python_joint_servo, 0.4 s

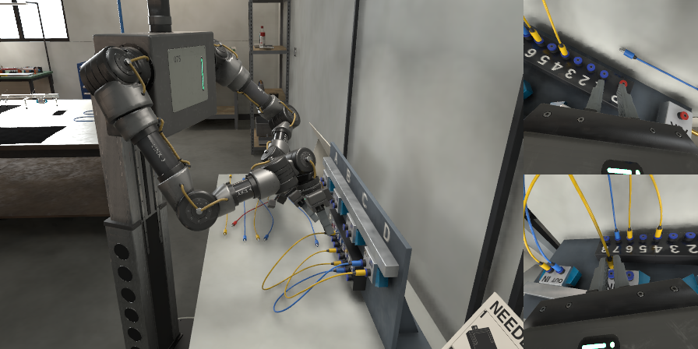R joints 29 3 -41 92 -19 -94 34, 574 -60 187, 47 -10 -88, -35 89 -29, 11. L joints 43 31 -101 106 17 -75 110, 492 150 108, 67 2 -74, -35 89 -30, 24. Torso joints 931. Base. Camera 716 -1030 731, -31 88 -37, 94 33 0
right.servo_j([0.505, 0.054, -0.724, 1.601, -0.333, -1.643, 0.592])
right.gripper.move(0.011)
left.servo_j([0.757, 0.550, -1.754, 1.844, 0.295, -1.306, 1.920])
left.gripper.move(0.024)
torso.move(0.931)
base.move(0.000, 0.000, 0.000)

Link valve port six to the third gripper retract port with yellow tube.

right.servo_j([0.521, 0.050, -0.704, 1.568, -0.336, -1.623, 0.575])
right.gripper.move(0.000)
left.servo_j([0.758, 0.549, -1.756, 1.844, 0.296, -1.307, 1.919])
